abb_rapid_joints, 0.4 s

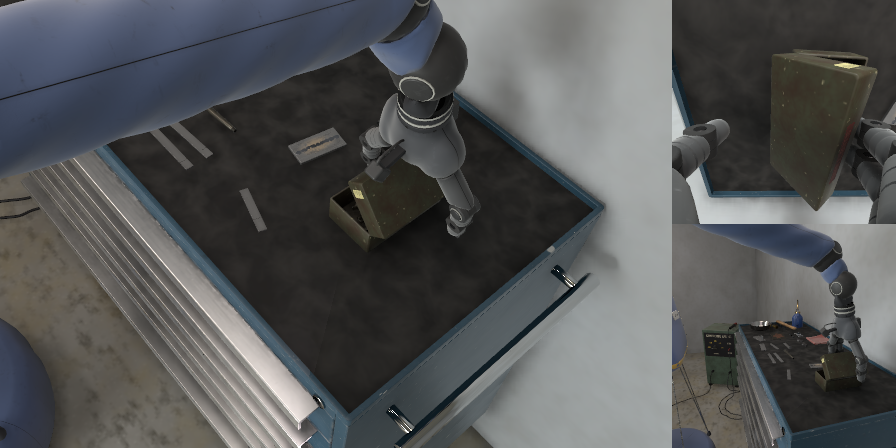R joints -23 127 9 94 -53 30 29, 749 -671 96, 21 5 -98, 0 100 5, 113, tips 0 -68 177, 15 66 178, -15 67 178. Torso joints 555. Camera 254 -1016 826, 42 41 -81, 75 -66 5
MoveAbsJ [-23.3,127.4,8.8,94.2,-53.4,29.5,29.4], vmax, fine, tool0;
g_MoveTo 112.6;
Set_thumb [0.0,-68.2,176.6];
Set_index [15.2,66.3,178.2];
Set_middle [-15.2,67.4,177.9];
Set_torso [554.9];

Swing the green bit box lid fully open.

MoveAbsJ [-22.4,128.1,7.0,89.9,-54.5,32.8,25.4], vmax, fine, tool0;
g_MoveTo 112.4;
Set_thumb [0.0,-68.5,176.7];
Set_index [15.2,66.7,178.1];
Set_middle [-15.2,66.0,178.2];
